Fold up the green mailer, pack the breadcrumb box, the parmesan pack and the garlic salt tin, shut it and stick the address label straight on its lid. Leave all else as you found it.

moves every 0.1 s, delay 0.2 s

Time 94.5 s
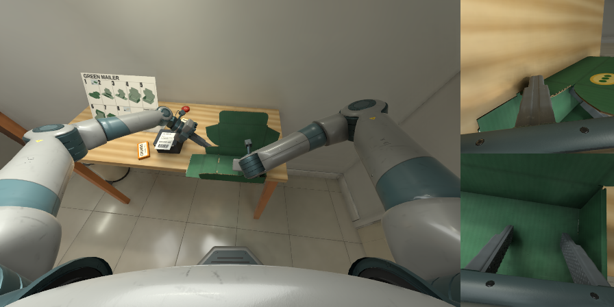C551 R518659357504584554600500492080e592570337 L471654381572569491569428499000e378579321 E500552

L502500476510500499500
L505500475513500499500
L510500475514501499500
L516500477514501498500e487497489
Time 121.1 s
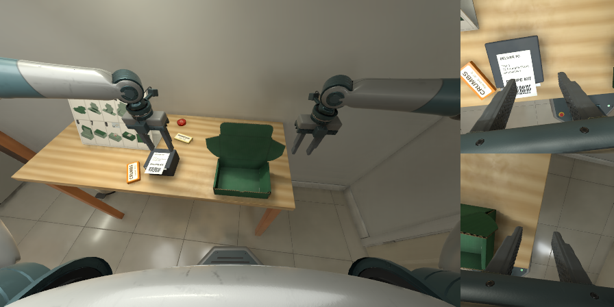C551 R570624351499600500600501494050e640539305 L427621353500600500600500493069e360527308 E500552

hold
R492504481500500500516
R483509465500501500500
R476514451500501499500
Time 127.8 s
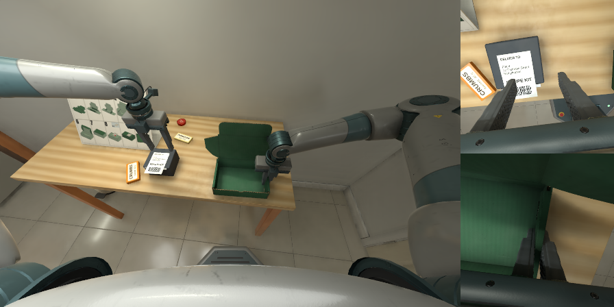C551 R538660334500600500600500493024e616561326 L428621353500600500600500493069e361526307 E500552

hold
R500497499
hold
hold
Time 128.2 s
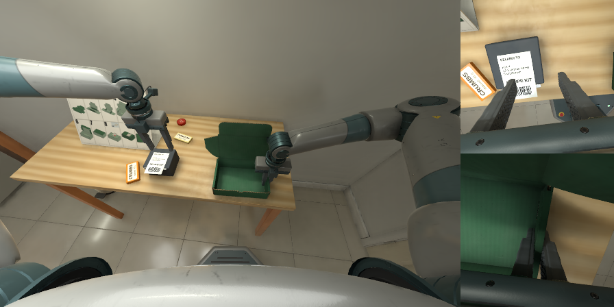C551 R538659333500600500600500493010e616561326 L428620352500600500600500493069e360526307 E500552

hold
R501499499
hold
R501499499500500500517
hold
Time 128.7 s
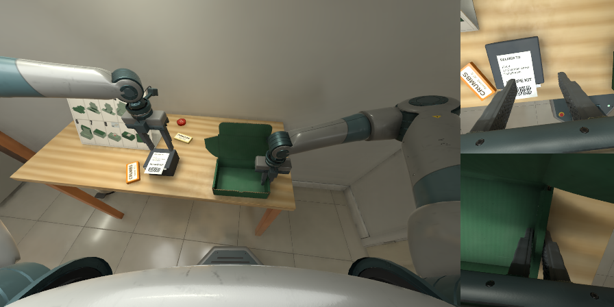C551 R538659333500600500600500493015e617561326 L428620352500600500600500493069e360526307 E500552

R500498499
hold
R499499499
hold
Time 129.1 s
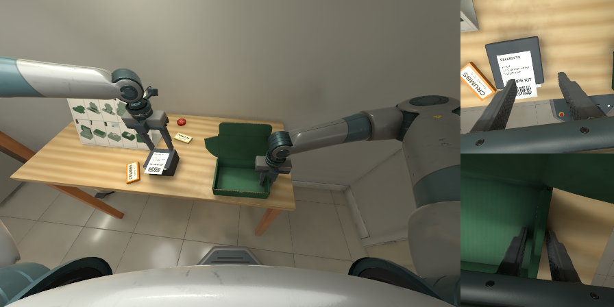C551 R538659333500600500600500493032e617560326 L427621352500600500600500493069e360526307 E500552

hold
R500499499
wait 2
R500486499 L483504497500495500510
R500473500e501480501 L464509494500491500500
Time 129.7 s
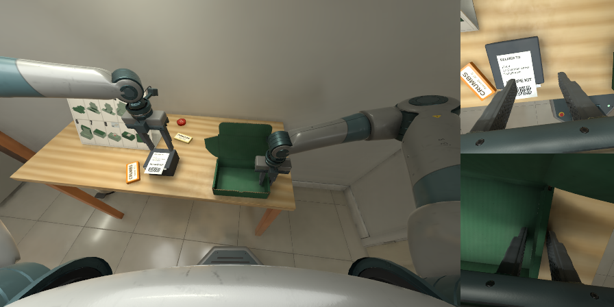C551 R538659333500600500600500493032e616561326 L428621352500600500600500493069e360526307 E500552

R500461500 L448513492500486500500
R500456499 L441514491500485500500
R500455499 L440515491500484500500
R503455498 L440516491500484500500e470525460
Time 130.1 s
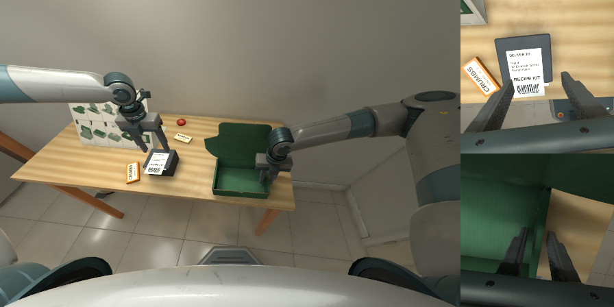C551 R537654333500600500600500493032e617557326 L419623351500600500600500500079e355529302 E500552

R516462498 L440515491500484501500
R532469496 L440515490500484501500
R545475495e540482468 L440513490501485501500
R551478494 L443514491501485501500e482515466
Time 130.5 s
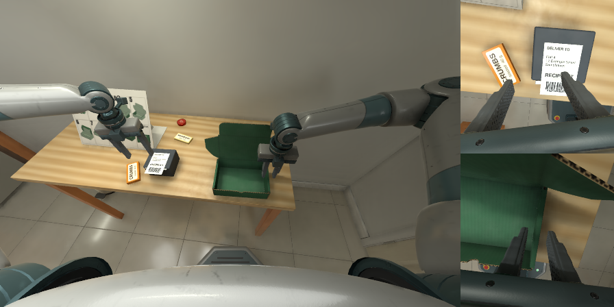C551 R540639333500600501600500493032e622547323 L399629349501600500598500520079e344537286 E500552

R553479494 L459523493500488501500
R554481494 L475534496500491501500
R554480495 L490542499500494501500
R551480496 L498543500
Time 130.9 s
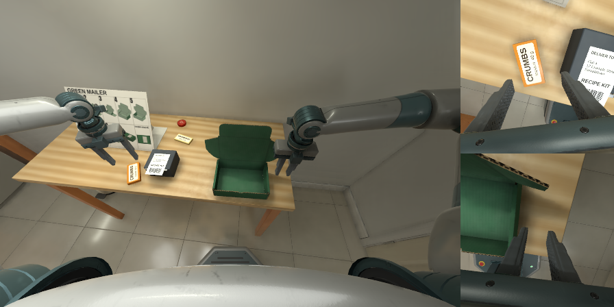C551 R555633332500600501600500493032e636544311 L382636346500600500594500534079e339543278 E500552

R538485496 L500532499
L501518498501499500500
hold
L500502499
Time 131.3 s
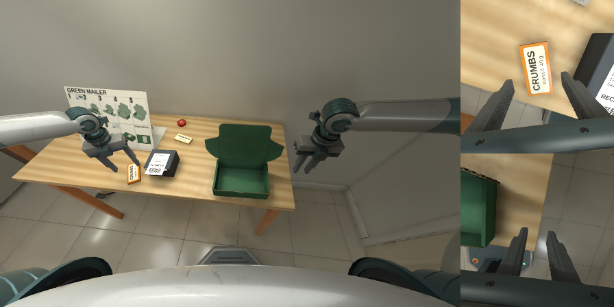C551 R568628331500600500600500493032e645542299 L381647346500600499593501538079e340546280 E500552

hold
hold
hold
hold
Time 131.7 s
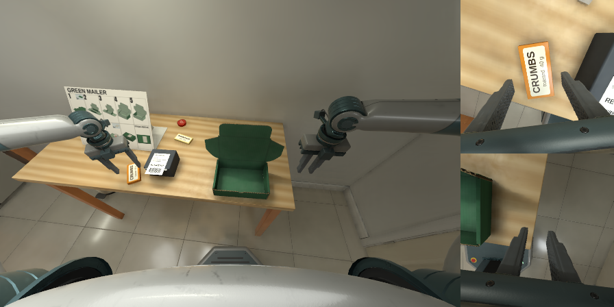C551 R570627331500600500600500493032e646542298 L381649346500600500592500538079e340547280 E500552

L501498499
L502498500
hold
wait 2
L500499499
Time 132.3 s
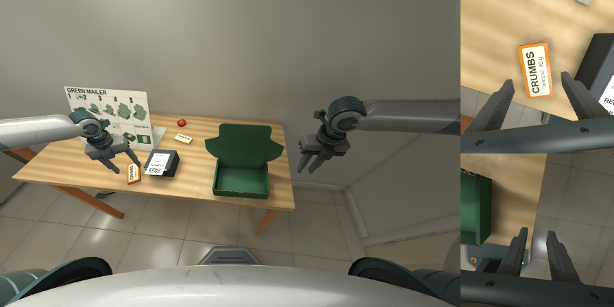C551 R570627331500600500600500493032e646542298 L381649347500600500592500538079e340547280 E500552

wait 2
L500507499e501507503
L500515499
L500521499
L500523500
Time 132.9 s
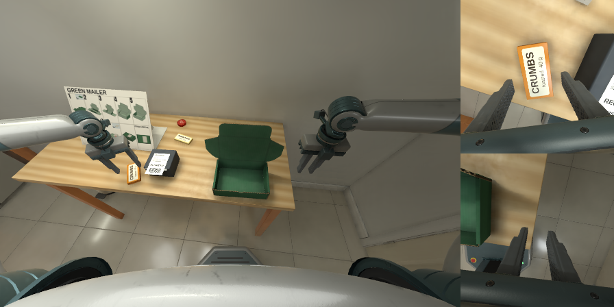C551 R570627331500600500600500493032e646542298 L381650347500600500592500538079e340547280 E500552

L500524500
L500523500
L501516499
L501509499
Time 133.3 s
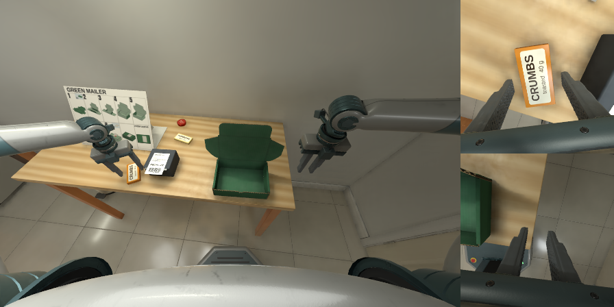C551 R570627331500600500600500493032e646542298 L381658347500600500592500538079e341551282 E500552

hold
L500500499500500500495
hold
L500499499500500500495
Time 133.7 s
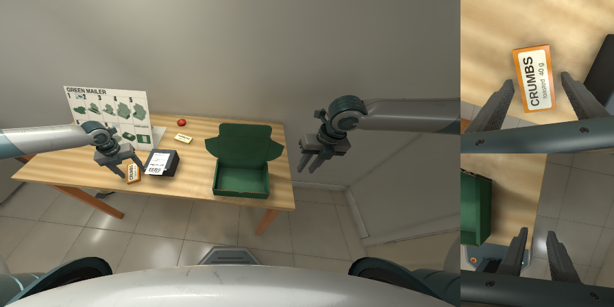C551 R570627331500600500600500493032e646542298 L381660347500600500592500538074e341552283 E500552

hold
L501499499500500500495
hold
L500499499500500500495
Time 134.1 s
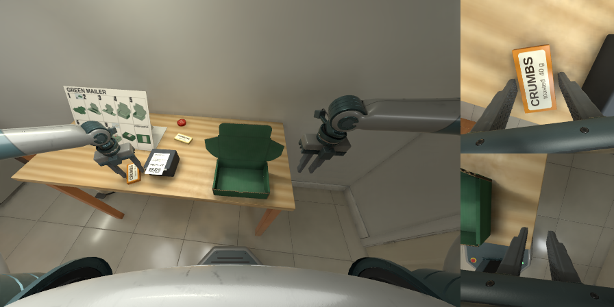C551 R570627331500600500600500493032e646542298 L381660347500600500592500538064e341552283 E500552

L500499499
L500499499500500500495
hold
L500499499500500500495
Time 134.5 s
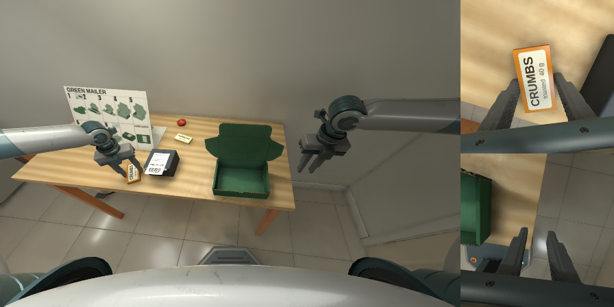C551 R570627331500600500600500493032e646542298 L381660347500600500592500538055e341552283 E500552

hold
L500499499500500500495
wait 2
L502488498
L504476498
L505466497
R501499499 L507461496500501500500
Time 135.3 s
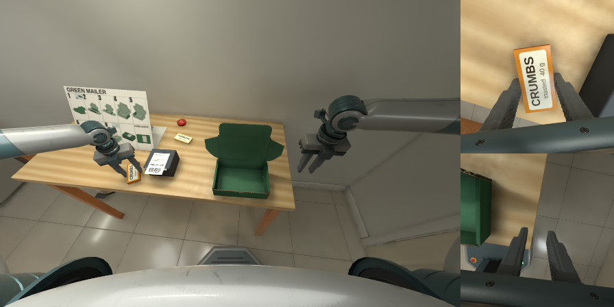C551 R570627331500600500600500493032e646542297 L381658346500600500592500538055e341551282 E500552

L514459494500502500500
L521458492500504500500
L528458491500506500500e502485503
L533459490500507500500
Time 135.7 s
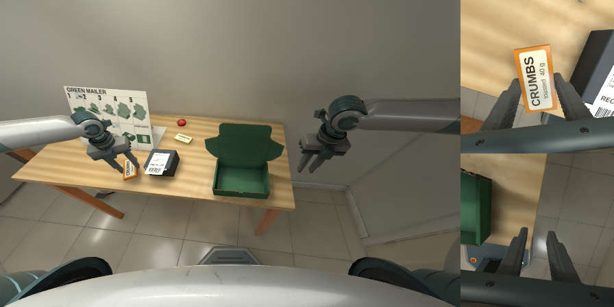C551 R570627331500600500600500493032e646542298 L384648346500600500593500537055e340548280 E500552

L542469491499508500500
L551481491499509500500
L558491492499510500500
L562496493500510500500e523493542
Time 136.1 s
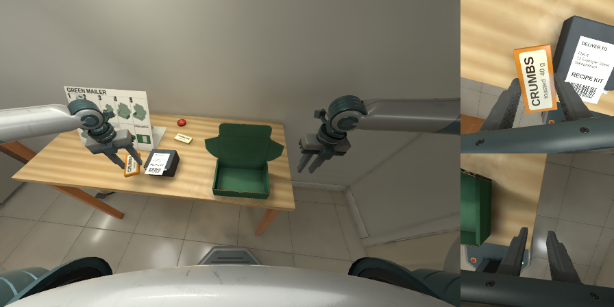C551 R570627331500600500600500493032e646542298 L394636343500600501595500530055e340544280 E500552

L563497493500510500500
L564497493500510500500
L563498492500511499500e533495546
L563498492500511499500
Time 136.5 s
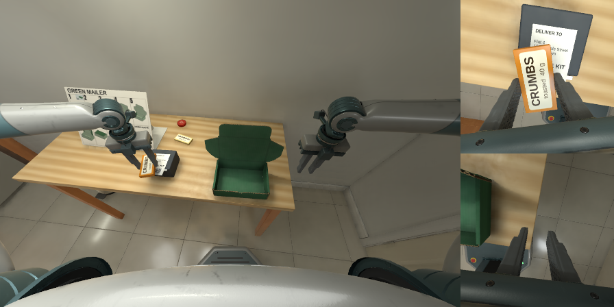C551 R570628331500600500600500493032e646543298 L413636341499600500598501520055e346543292 E500552

L563498493500511499500
L563498493500511499500
L563498493500510500500e546497546
L563497493500510500500
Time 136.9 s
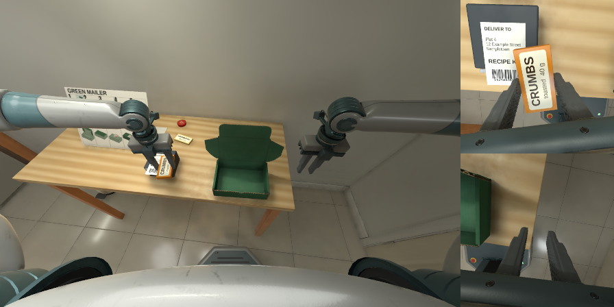C551 R570628331500600500600500493032e646542298 L432636339499600500600501509055e356542306 E500552

L562497492500510500500
L562498493500510499500
L561501494500508499500e555501537
L561504496
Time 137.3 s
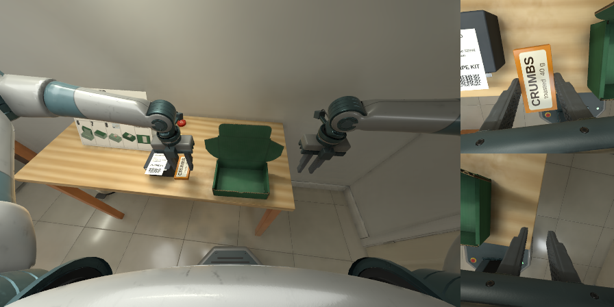C551 R570627331500600500600500493032e646542297 L451635338499600500600501498055e371540320 E500552

L561506498
L560507499
L560507499
L560507499e560509523
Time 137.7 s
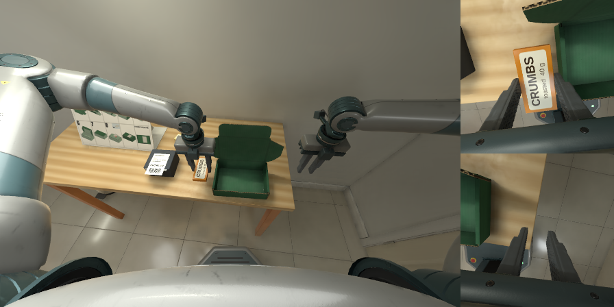C551 R570628331500600500600500493032e646542297 L470636337499600500600501492055e388541332 E500552

Re499502501 L560507498
L558506499e558508516
L542506498
L525501499
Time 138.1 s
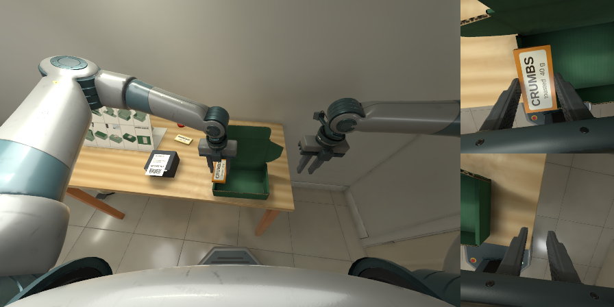C551 R570628331500600500600500493032e646543298 L489639337499600500600501492055e406545339 E500552

hold
hold
hold
L499500499
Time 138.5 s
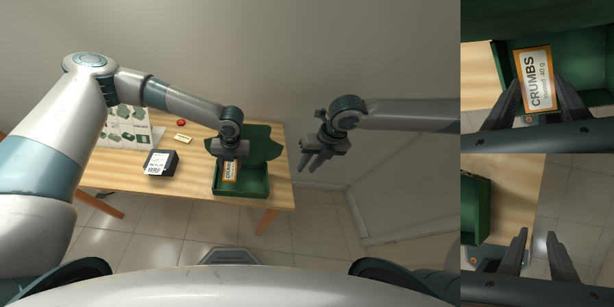C551 R570626331500600500600500493032e645542297 L497638337499600500600501492055e417544342 E500552

hold
hold
L498500499
L497500499
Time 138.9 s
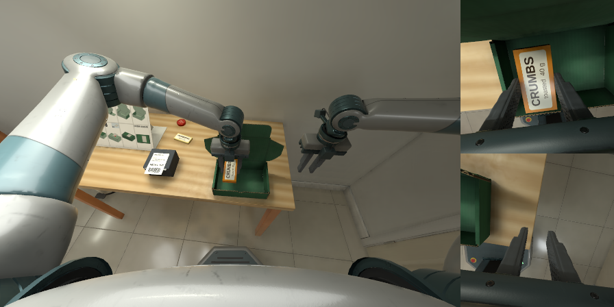C551 R570626331500600500600500493032e646542297 L497639337500600500600500492055e417545342 E500552

hold
hold
hold
hold
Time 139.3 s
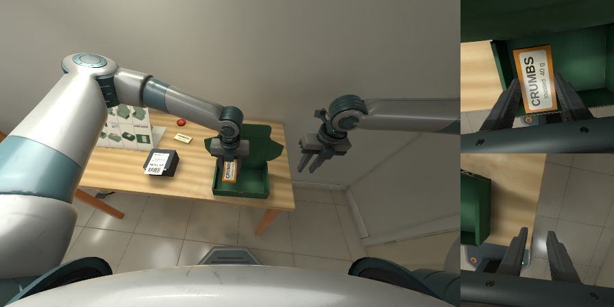C551 R570626331500600500600500493032e646542297 L497639337500600500600500492055e417545342 E500552

L499510499
L499521499
L499530499
L499533499
L498534499
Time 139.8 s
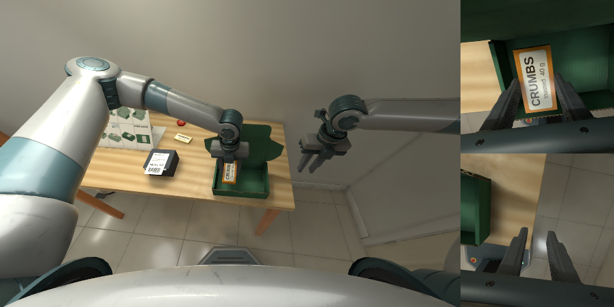C551 R570626331500600500600500493032e646542297 L497643337499600500600501492055e417547342 E500552

L498533499e504522500
L498527499
L499521500
L499516499
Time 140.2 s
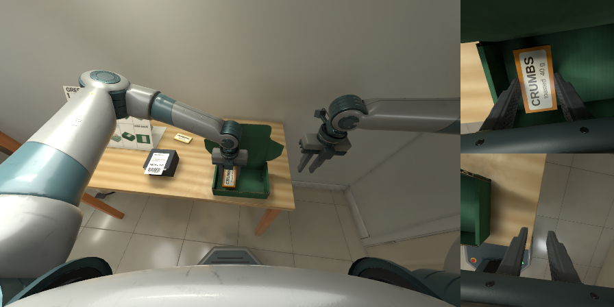C551 R570626331500600500600500493032e646542297 L497653337499600500600501492055e418554342 E500552

L499513499500500500514
L499509499500500500511
hold
hold
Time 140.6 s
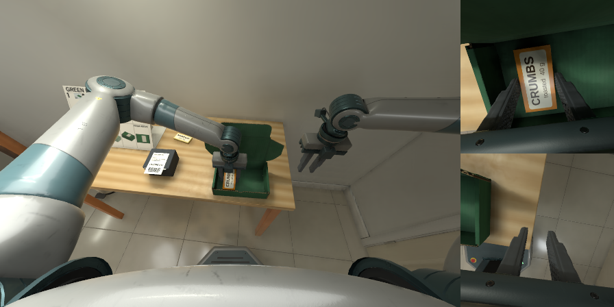C551 R570626331500600500600500493032e646542297 L497658337499600500600501492066e419558342 E500552

hold
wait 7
L499485499
L499471498
L499458499
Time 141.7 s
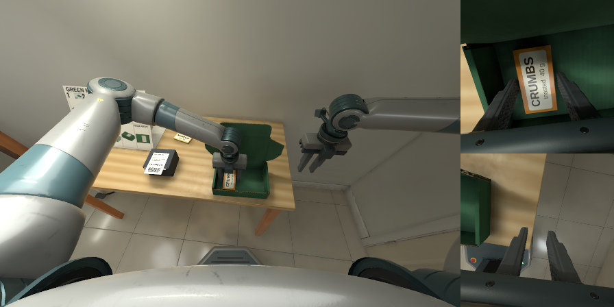C551 R570626331500600500600500493032e646542297 L497659337499600500600501492066e419558342 E500552

L499453499e495467500
L499451499
L497453499500501500504
L487463498500507500500
